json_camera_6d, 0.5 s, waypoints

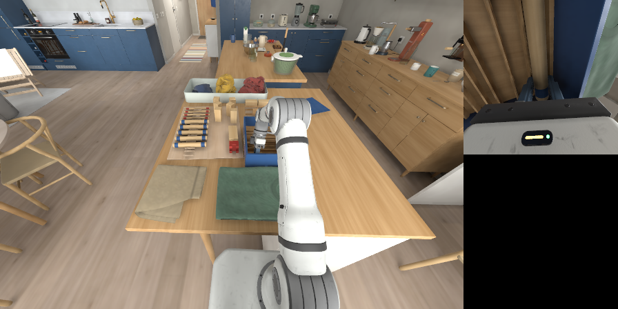R 130 16 899, -12 92 37, 0 37 -93, 29. Base. Head 3 46. Camera 1542, 0 -70 -72
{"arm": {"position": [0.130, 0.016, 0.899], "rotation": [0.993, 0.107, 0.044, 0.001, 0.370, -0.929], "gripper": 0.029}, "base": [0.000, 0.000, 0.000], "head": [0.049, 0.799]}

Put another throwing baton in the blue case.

{"arm": {"position": [0.130, 0.015, 0.898], "rotation": [0.994, 0.097, 0.051, 0.011, 0.373, -0.928], "gripper": 0.044}, "base": [0.000, 0.000, 0.000], "head": [0.048, 0.799]}
